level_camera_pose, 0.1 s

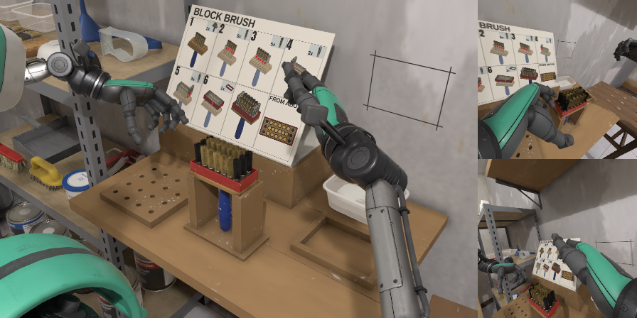R 59 340 673, -66 45 60, 36 -51 78, 0, tips 64 96 79, 23 80 105, 5 84 111, -13 78 106, -32 69 91. L -159 445 832, 50 67 -55, -79 9 -61, 76, tips 17 4 124, 18 -100 125, 4 -76 122, -12 -61 115, -22 -46 97. Base. Camera 692, -1 53 85, 100 1 0
R515585418434545560536449578000t500500500i500500500m500500500r500500500l500500500 L460611458550567445421509439076t500500500i500500500m500500500r500500500l500500500 B500500500

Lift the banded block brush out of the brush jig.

Rt500500501 L460611458550567445421509439096t498508499i503495500m500475503r500455507l494445507
